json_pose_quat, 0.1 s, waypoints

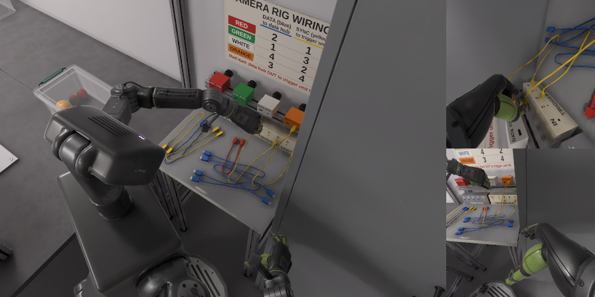R 311 -145 136, -14 61 -78, 98 22 0, 96, tips 15 -12 123, 21 106 124, 4 106 125, -13 107 122, -28 104 102. L 565 229 161, 69 12 -71, -17 99 1, 1, tips 16 -36 123, 16 -59 125, 7 -45 62, -10 -43 56, -22 -42 51. Base. Camera 61 -356 1085, 30 50 -81, 85 -53 -1
{"right": {"position": [0.311, -0.145, 0.136], "rotation": [0.261, -0.591, -0.735, -0.206], "gripper": 0.096, "thumb": [0.015, -0.012, 0.123], "index": [0.021, 0.106, 0.124], "middle": [0.004, 0.106, 0.125], "ring": [-0.013, 0.107, 0.122], "little": [-0.028, 0.104, 0.102]}, "left": {"position": [0.565, 0.229, 0.161], "rotation": [0.378, -0.076, 0.922, 0.034], "gripper": 0.001, "thumb": [0.016, -0.036, 0.123], "index": [0.016, -0.059, 0.125], "middle": [0.007, -0.045, 0.062], "ring": [-0.010, -0.043, 0.056], "little": [-0.022, -0.042, 0.051]}, "base": [0.000, 0.000, 0.000]}

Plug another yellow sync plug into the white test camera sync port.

{"right": {"position": [0.311, -0.145, 0.135], "rotation": [0.255, -0.593, -0.736, -0.205]}, "left": {"position": [0.584, 0.234, 0.179], "rotation": [0.375, -0.166, 0.910, 0.067], "gripper": 0.000, "thumb": [0.017, -0.045, 0.121], "index": [0.017, -0.049, 0.122], "ring": [-0.010, -0.043, 0.055], "little": [-0.021, -0.042, 0.051]}, "base": [0.000, 0.001, 0.000]}
